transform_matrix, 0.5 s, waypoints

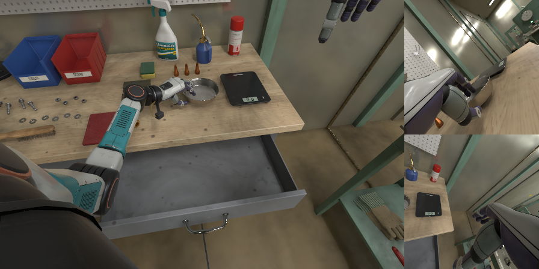R 554 81 1304, 0 0 -100, 100 0 0, 93, tips 15 -10 122, 21 103 119, 4 105 123, -13 105 119, -28 101 98. L 568 451 941, 58 -15 -80, -77 20 -60, 32, tips 15 -24 122, 21 -71 123, 4 -71 123, -12 -71 120, -28 -73 107. Camera 93 45 1456, 52 38 -77, 58 -81 0
right matrix: -0.002 1.000 -0.001 0.554 1.000 0.002 0.000 0.081 0.000 -0.001 -1.000 1.304; gripper: 0.093; thumb: 0.015 -0.010 0.122; index: 0.021 0.103 0.119; middle: 0.004 0.105 0.123; ring: -0.013 0.105 0.119; little: -0.028 0.101 0.098
left matrix: -0.253 -0.772 0.583 0.568 -0.967 0.202 -0.153 0.451 0.000 -0.603 -0.798 0.941; gripper: 0.032; thumb: 0.015 -0.024 0.122; index: 0.021 -0.071 0.123; middle: 0.004 -0.071 0.123; ring: -0.012 -0.071 0.120; little: -0.028 -0.073 0.107

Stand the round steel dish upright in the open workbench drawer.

right matrix: -0.001 1.000 0.000 0.553 1.000 0.001 0.000 0.081 0.000 0.000 -1.000 1.305
left matrix: -0.253 -0.773 0.582 0.571 -0.967 0.202 -0.152 0.450 0.000 -0.601 -0.799 0.926; gripper: 0.031; index: 0.021 -0.070 0.123; ring: -0.012 -0.070 0.120; little: -0.028 -0.071 0.107
